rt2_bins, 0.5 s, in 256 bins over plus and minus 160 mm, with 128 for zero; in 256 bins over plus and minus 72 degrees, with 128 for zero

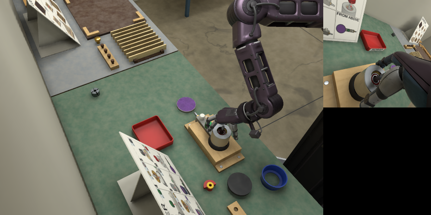R 447 -190 100, 0 1 -100, 59 -81 -1, 81, tips 12 -8 104, 20 84 106, 5 86 105, -8 34 55, -18 33 50. Base. Camera 873 152 861, -31 -54 -78, -87 50 0

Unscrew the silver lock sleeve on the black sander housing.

0 128 127 128 128 128 109 0 128 128 128 128 128 128 128 128 128 128 128 128 128 128 128 128 128 128
